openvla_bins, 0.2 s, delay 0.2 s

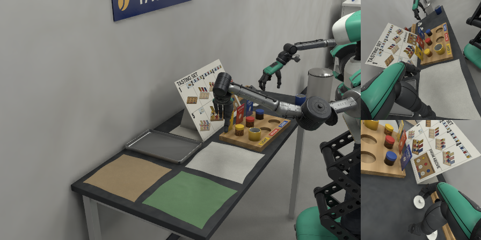R 482 -175 2116, 2 91 42, -96 14 -25, 75, tips 15 2 124, 23 91 126, 6 91 125, -10 40 66, -22 39 60. L 178 11 1519, 3 90 42, -16 42 -89, 96, tips 15 12 123, 21 -106 124, 4 -106 125, -13 -107 122, -28 -104 102. Base. Camera 1676, -3 -91 -42

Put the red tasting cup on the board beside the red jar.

117 118 152 128 149 137 199 128 128 128 128 128 128 128 128 128 128 128 128 128 128 128 128 128 128 128 128 128 255 128 128 128 128 128 128 128 128 128 128 128 128 128 128 128 128 128 128
